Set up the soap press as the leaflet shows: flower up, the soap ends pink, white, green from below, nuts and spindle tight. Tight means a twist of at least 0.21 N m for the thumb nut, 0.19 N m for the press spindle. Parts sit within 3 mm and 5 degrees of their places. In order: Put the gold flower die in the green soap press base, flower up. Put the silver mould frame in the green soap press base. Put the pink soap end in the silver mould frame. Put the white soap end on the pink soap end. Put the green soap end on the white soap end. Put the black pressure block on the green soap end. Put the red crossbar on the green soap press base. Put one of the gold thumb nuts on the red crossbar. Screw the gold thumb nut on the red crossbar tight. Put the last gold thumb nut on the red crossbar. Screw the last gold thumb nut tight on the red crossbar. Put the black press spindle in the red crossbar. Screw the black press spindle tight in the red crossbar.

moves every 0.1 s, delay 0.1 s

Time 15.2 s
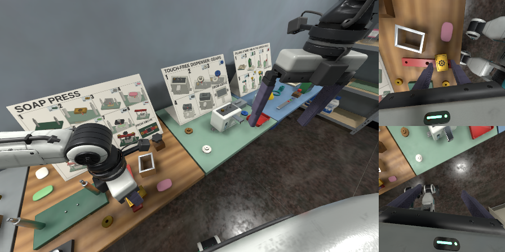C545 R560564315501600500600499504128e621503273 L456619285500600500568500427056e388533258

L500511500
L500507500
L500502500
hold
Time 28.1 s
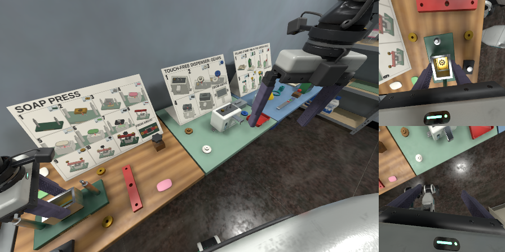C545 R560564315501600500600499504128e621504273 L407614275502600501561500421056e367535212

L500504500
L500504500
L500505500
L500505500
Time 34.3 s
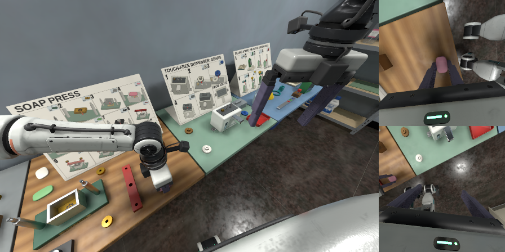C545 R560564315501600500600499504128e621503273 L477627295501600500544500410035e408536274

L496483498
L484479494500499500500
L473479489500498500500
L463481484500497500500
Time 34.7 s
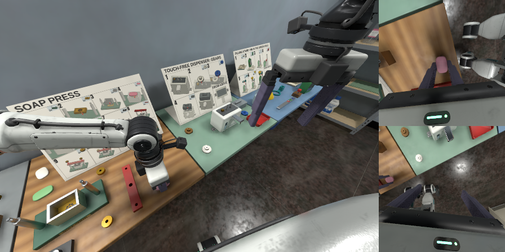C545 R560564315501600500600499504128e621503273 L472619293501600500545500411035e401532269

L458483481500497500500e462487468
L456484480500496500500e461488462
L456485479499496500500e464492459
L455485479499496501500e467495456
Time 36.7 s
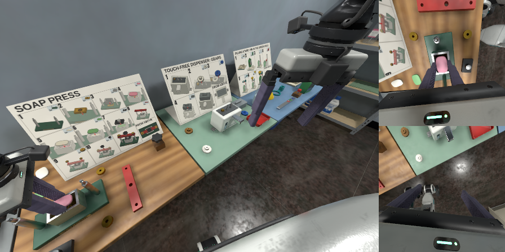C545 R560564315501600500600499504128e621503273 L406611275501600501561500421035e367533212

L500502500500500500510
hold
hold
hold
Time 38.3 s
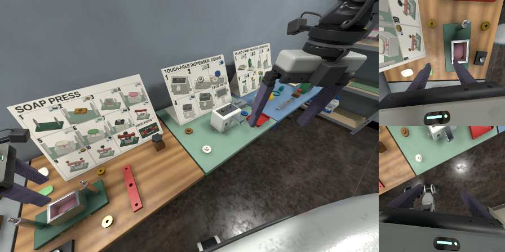C545 R560565315501600500600499504128e621504273 L386608285502600500569499427072e368534213

L457504523500493501500e503496518
L458504525500493501500
L458504527501493501500
L460507527501493501500
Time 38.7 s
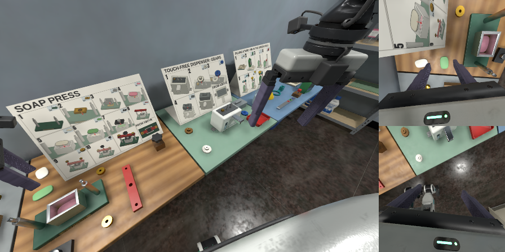C545 R560564315501600500600499504128e621503273 L367609295501600500576499435072e369533222

L465511527500494501500
L471514525500496501500
L481515517
L490514508
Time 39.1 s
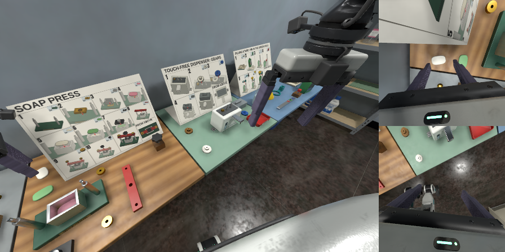C545 R560564315501600500600499504128e621503273 L355615305502600500580498440072e373536235

L497509503
hold
L500501501
hold
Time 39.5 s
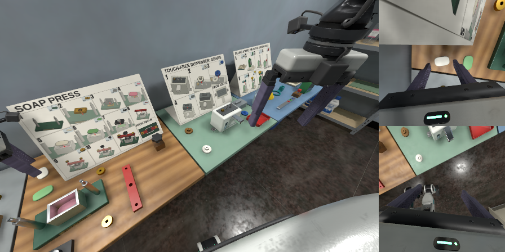C545 R560564315501600500600499504128e621503273 L354617306501600500580500440072e373537236

L500500500
L500501500500500500497
L500506500
L501513500
L501515500501500501497
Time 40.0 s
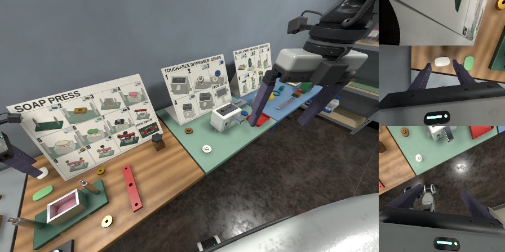C545 R560564315501600500600499504128e621503273 L354620306501600500580499440069e373538237

L501515500e500502501
L500513500500500500500
L500511501
L500508500
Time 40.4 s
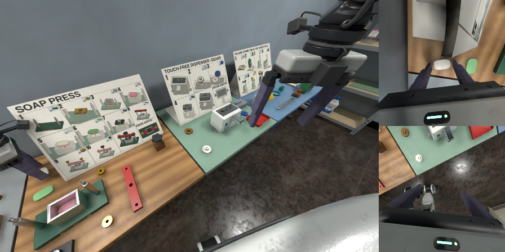C545 R560565315501600500600499504128e621504273 L354626306500600501580500440066e374540238

hold
L500501500
L500500500500500500497
hold
hold
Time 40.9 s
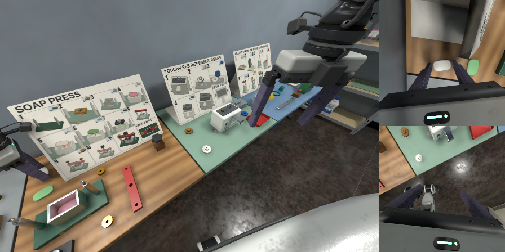C545 R560565315501600500600499504128e621504273 L354627306500600501580500440065e374541238

L500500500500500500497
hold
L500500500500500500497
hold
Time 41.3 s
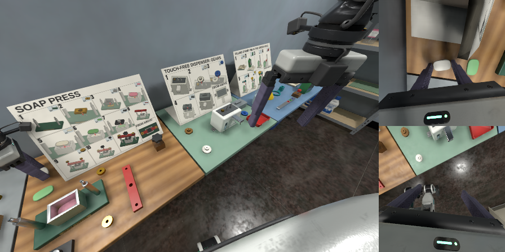C545 R560565315501600500600499504128e621504273 L354627306500600501580500440057e374541238

L500500500500500500497
hold
L500500500500500500497
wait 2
L500491499
L502483496500501500500
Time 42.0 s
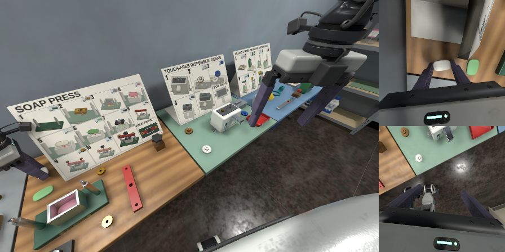C545 R560565315501600500600499504128e621504273 L354627306500600500580500440055e374540237

L509478487500507500500
L517478477500514500500
L526479470500523500500
L534480468500531500500
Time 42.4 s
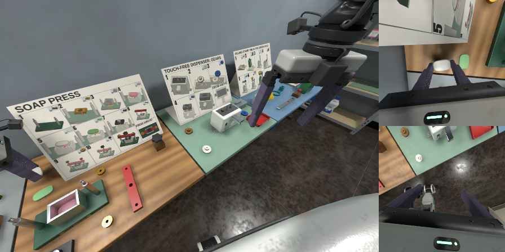C545 R560565315501600500600499504128e621504273 L359617299500600501570501428055e369536224

L537482471499536499500e494494468
L538485475499538499500e497494478
L537488481499539499500
L535490484499540500500
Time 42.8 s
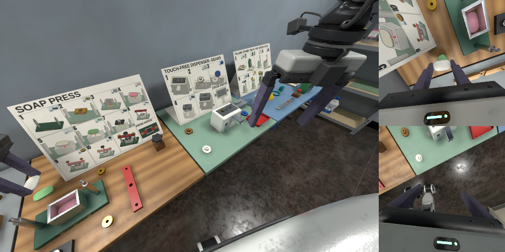C545 R560564315501600499600499504128e621504273 L375610287500600501522501402055e368534213

L534491486499540499500
L534492486499539499500
L534494487499539499500
L535496488499538499500e500495500
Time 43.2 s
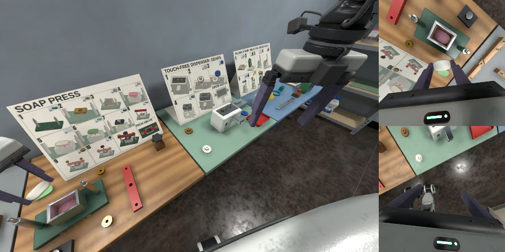C545 R560564315501600500600499504128e621503273 L389606281500600500462500407055e367534210

L535500487500535499500
L531504486500530500500
L521510489499518500500
L511514494499507499500
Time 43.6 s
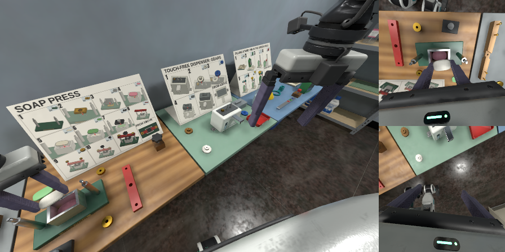C545 R560564315501600500600499504128e621503273 L402606276500600500423500437055e367533212

L504510498500501499500
L501504500
hold
L500500500
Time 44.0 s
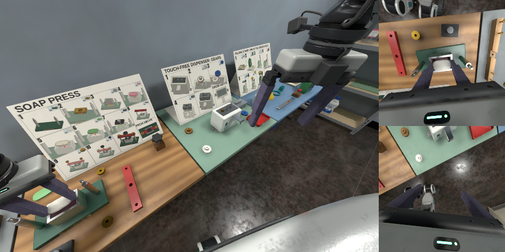C545 R560564315501600500600499504128e621503273 L404610275501600500421500439055e367534212

hold
hold
L500503500
L501505501
L501504501
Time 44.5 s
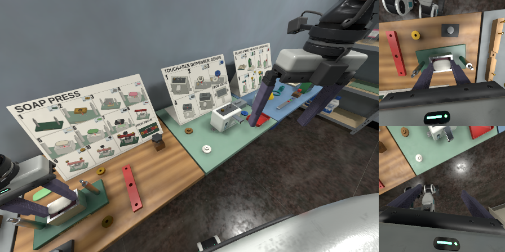C545 R560564315501600500600499504128e621503273 L404611275501600500421500439055e367534212

L500501500500501500510
L500500500
L500500500500500500500
hold
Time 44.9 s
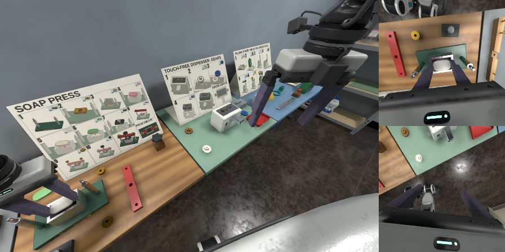C545 R560564315501600500600499504128e621503273 L404611275501600500421500439065e367534212

hold
hold
hold
hold
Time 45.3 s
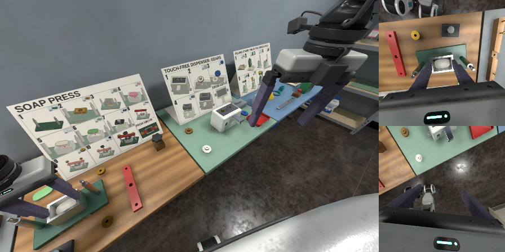C545 R560564315501600500600499504128e621503273 L404611275501600500421500439065e367534212

L498492502500499500500
L495485505500497500497
L490488509500488500500
L483495513500477500500
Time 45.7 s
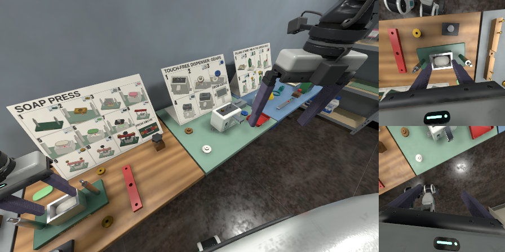C545 R560564315501600500600499504128e621503273 L402607277501600500426500432065e367533212

L477499514500469500500
L474501511500464500497e500498499
L474503509500462501500
L473503508500461501497
